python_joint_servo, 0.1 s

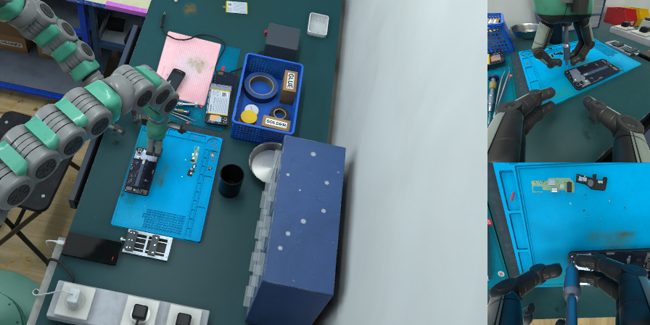R joints -35 23 2 8 -1 26 148, 680 193 40, -1 0 -100, -43 -90 0, 16, tips 0 -17 129, 12 16 131, -12 16 131. L joints 17 15 30 26 21 14 -43, 611 279 51, 47 -72 -51, -84 -54 0, 40, tips 0 29 145, 12 -28 146, -12 -28 147. Camera 455 -762 1531, 26 48 -84, 95 -29 13
right.servo_j([-0.619, 0.398, 0.036, 0.143, -0.019, 0.460, 2.576])
right.gripper.move(0.016)
right.move_thumb(0.000, -0.017, 0.129)
right.move_index(0.012, 0.016, 0.131)
right.move_middle(-0.012, 0.016, 0.131)
left.servo_j([0.296, 0.260, 0.520, 0.460, 0.364, 0.253, -0.751])
left.gripper.move(0.040)
left.move_thumb(0.000, 0.029, 0.145)
left.move_index(0.012, -0.028, 0.146)
left.move_middle(-0.012, -0.028, 0.147)

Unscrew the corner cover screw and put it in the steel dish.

right.servo_j([-0.654, 0.401, 0.062, 0.139, -0.040, 0.461, 2.857])
